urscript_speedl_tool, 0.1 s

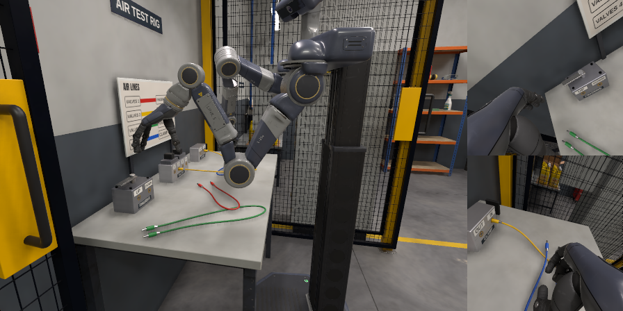R -55 318 1332, -31 94 15, 46 1 89, 11, tips 17 28 107, 17 66 108, 6 43 74, -10 40 66, -21 39 60. L -225 168 727, 0 100 0, 100 0 -9, 96, tips 15 12 123, 21 -106 124, 4 -106 125, -13 -107 122, -28 -104 102. Base. Camera 430, 0 26 97, 100 0 0

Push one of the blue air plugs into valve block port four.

speedl(in_tool([0.013, 0.117, 0.020, -0.37, 0.06, 0.97]), a=5) # right
rq_move(225) # right
set_thumb([0.000, 0.000, 0.000]) # right
set_index([0.000, 0.000, 0.000]) # right
set_middle([0.000, 0.000, 0.000]) # right
set_ring([0.000, 0.000, 0.000]) # right
set_little([0.000, 0.000, 0.000]) # right
speedl(in_tool([0.000, 0.000, 0.000, 0.00, 0.00, 0.00]), a=5) # left
rq_move(0) # left
set_thumb([0.000, 0.000, 0.000]) # left
set_index([0.000, 0.000, 0.000]) # left
set_middle([0.000, 0.000, 0.000]) # left
set_ring([0.000, 0.000, 0.000]) # left
set_little([0.000, 0.000, 0.000]) # left
set_base([0.000, 0.000, 0.00])
